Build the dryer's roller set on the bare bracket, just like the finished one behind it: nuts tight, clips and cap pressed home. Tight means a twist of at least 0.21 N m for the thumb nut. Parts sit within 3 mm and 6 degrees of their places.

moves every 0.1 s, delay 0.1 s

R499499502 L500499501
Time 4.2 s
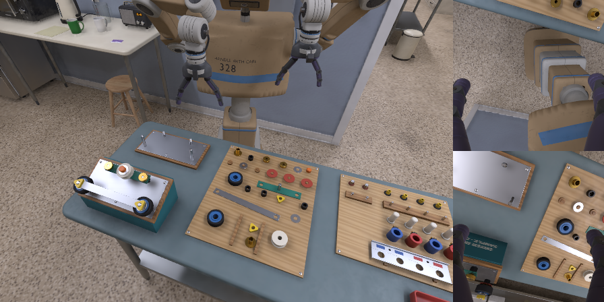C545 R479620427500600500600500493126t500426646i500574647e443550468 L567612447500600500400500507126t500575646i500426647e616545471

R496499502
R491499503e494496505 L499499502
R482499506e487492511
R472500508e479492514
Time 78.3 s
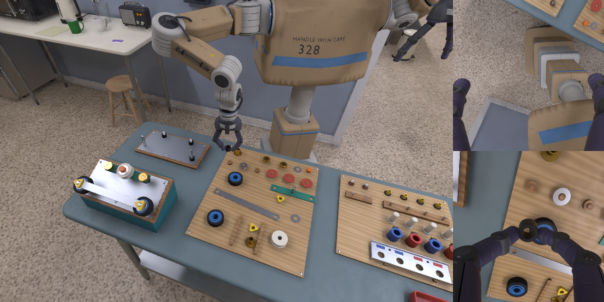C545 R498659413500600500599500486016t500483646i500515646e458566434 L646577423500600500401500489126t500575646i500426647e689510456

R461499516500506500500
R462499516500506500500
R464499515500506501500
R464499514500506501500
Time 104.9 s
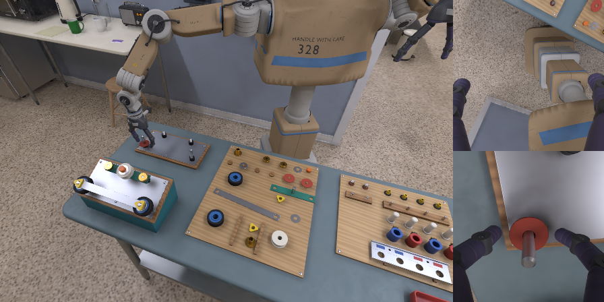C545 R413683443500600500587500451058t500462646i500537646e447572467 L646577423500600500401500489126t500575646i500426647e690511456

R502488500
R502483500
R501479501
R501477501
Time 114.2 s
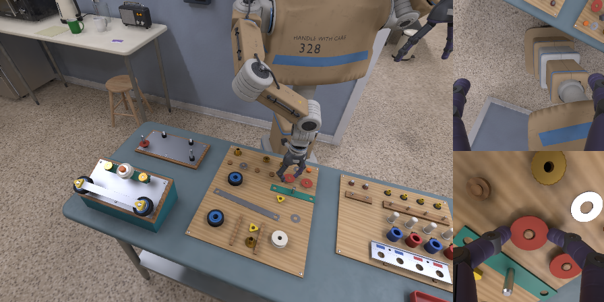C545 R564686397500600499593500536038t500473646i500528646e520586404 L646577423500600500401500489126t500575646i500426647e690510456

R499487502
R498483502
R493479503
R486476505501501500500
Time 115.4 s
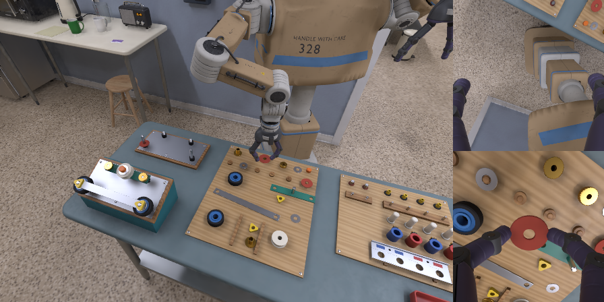C545 R532665406500600499600500505038t500473646i500528646e487573410 L646577423500600500401500489126t500575646i500426647e690510456

R462493511501511500500
R461495511501512501500
R462497511500511501500
R463498512500511500500
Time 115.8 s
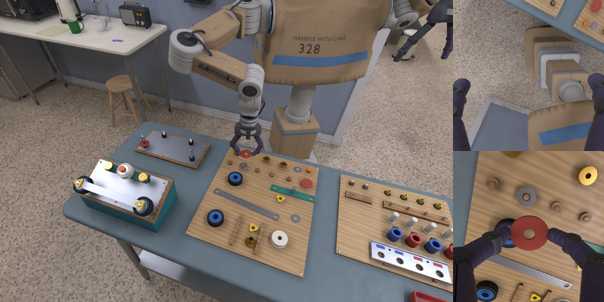C545 R517664410500600500600500490038t500473646i500528646e471571420 L646577423500600500401500489126t500575646i500426647e690510456

R463499511500511500500
R463500510500511501500
R463501510500511501500
R464502510500511500500
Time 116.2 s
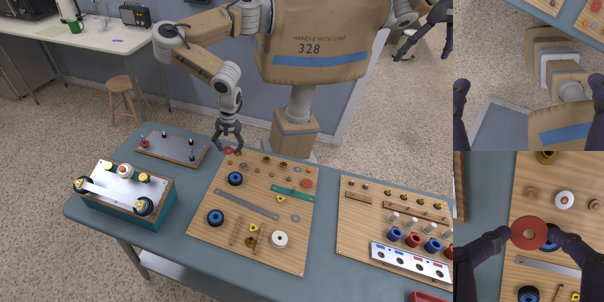C545 R498664415500600499596500471038t500473646i500528646e458571435 L646577423500600500401500489126t500575646i500426647e690510456

R463502510500511500500
R462501511500511501500
R463501511500511501500
R465501511500510501500
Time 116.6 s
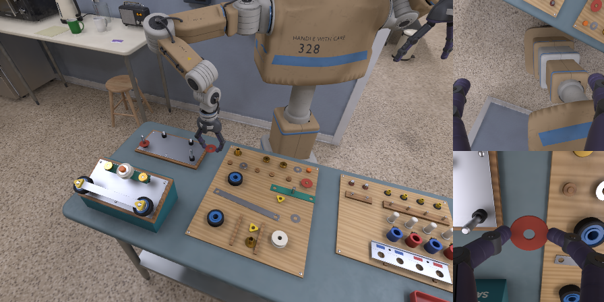C545 R481666419500600500590500456038t500473646i500528646e450570451 L646577423500600500401500489126t500575646i500426647e690510456

R469501509500507501500
R474502508
R479503506500501500500
R483504504
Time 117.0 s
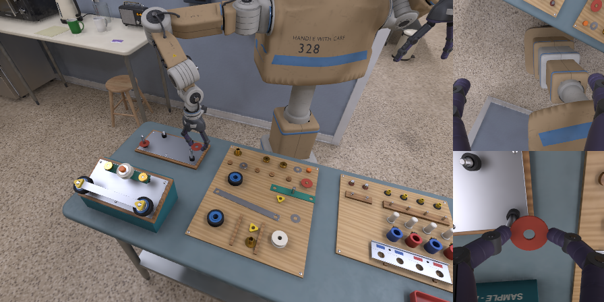C545 R471667422500600500587500452038t500473646i500528646e448570461 L646577423500600500401500489126t500575646i500426647e690510456

R487503503
R492501503
R497500503
R500499502
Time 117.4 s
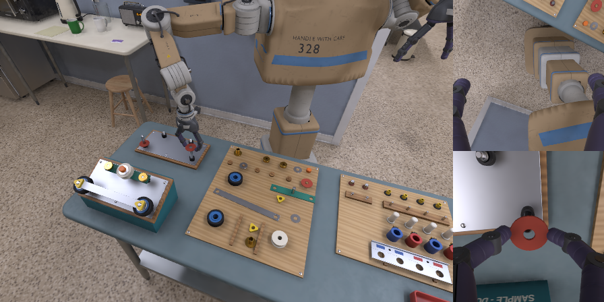C545 R467669423500600500587500451038t500473646i500528646e447570463 L646577423500600500401500489126t500575646i500426647e690510456

hold
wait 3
R502498501
R503498501
hold
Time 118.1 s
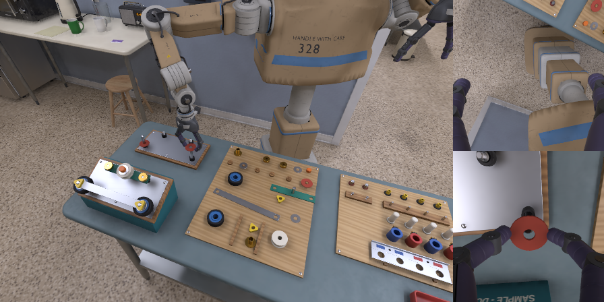C545 R467669422500600500587500451038t500473646i500528646e447570463 L646577423500600500401500489126t500575646i500426647e690510456

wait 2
R500499501
R499501501
R499503502
R499504502
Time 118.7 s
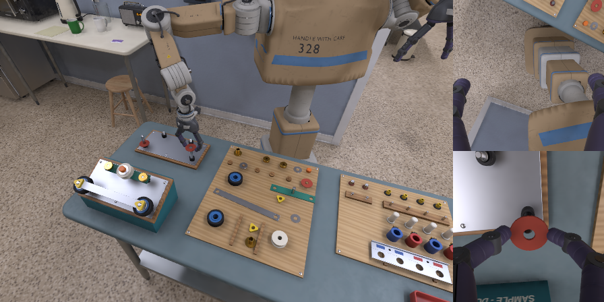C545 R467670423500600500587500451038t500473646i500528646e447570462 L646577423500600500401500489126t500575646i500426647e690510456

R500504502
R501503502
R501503502
R501503501
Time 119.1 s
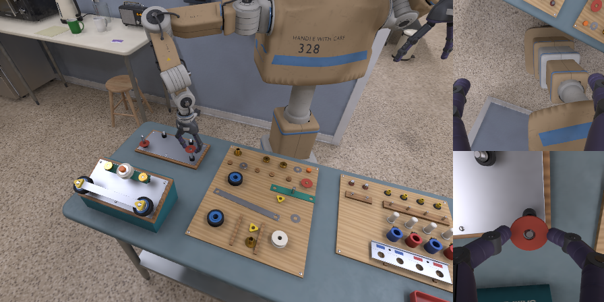C545 R466672423500600500587500451038t500473646i500528646e447570462 L646577423500600500401500489126t500575646i500426647e690510456

R500503501
R500504502
R501504502
R501503502
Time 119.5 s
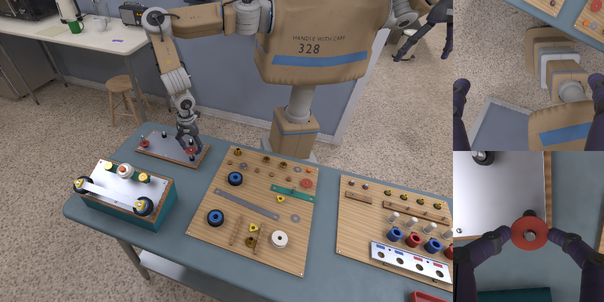C545 R466674423500600500587500451038t500473646i500528646e448571461 L646577423500600500401500489126t500575646i500426647e690510456

R500503502
R500504501
R501504501
R501504501
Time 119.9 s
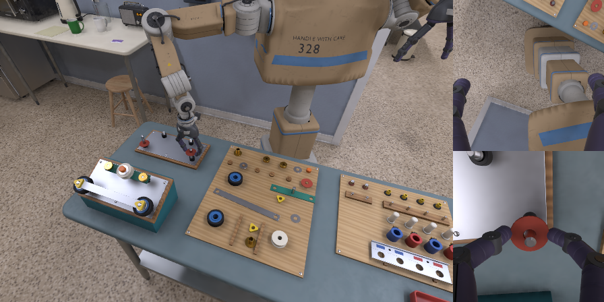C545 R466677423500600500587500451038t500474646i500528647e448571459 L646577423500600500401500489126t500575646i500426647e690510456

R501504501
R501503501
R501503501
R501503501
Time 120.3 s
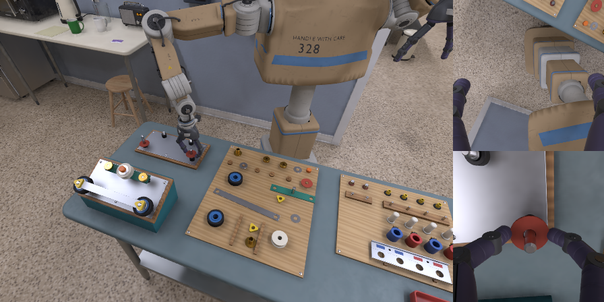C545 R466679423500600500587500451038t500474646i500528647e448572458 L646577423500600500401500489126t500575646i500426647e690510456

R501504502
R501504502
R501503501
R501503501
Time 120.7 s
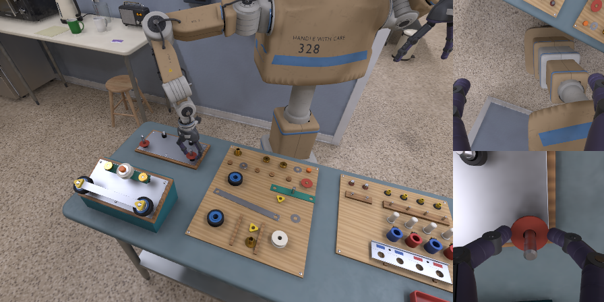C545 R466681423500600500587500451038t500474646i500528647e449573457 L646577423500600500401500489126t500575646i500426647e690510456

R501502501
hold
R501499502
hold
